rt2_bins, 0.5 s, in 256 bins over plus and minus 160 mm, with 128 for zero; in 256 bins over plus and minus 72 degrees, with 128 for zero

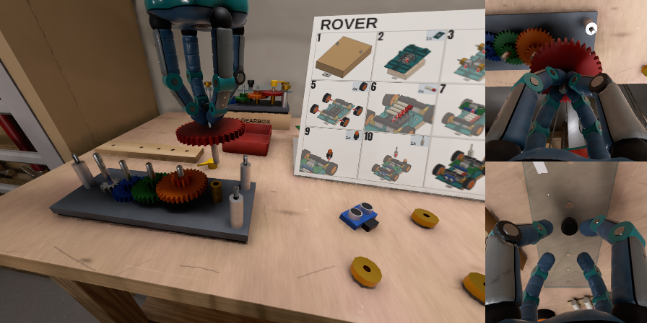R 379 -740 69, 0 0 -100, 16 -99 0, 40, tips 0 -27 123, 27 0 123, 0 26 124, -27 0 124. L 363 11 148, 0 1 -100, 48 -88 0, 1, tips 0 6 123, 9 0 124, 0 -8 124, -6 0 122. Base. Head -5 31. Camera 167 -8 200, 85 -8 -52, -9 -100 0

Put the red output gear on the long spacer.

0 128 128 128 128 128 128 175 128 128 128 128 128 128 128 128 128 128 128 128 126 128 112 128 128 128 255 128 129 128 128 128 127 128 128 127 128 128 128 128 128 128 128 128
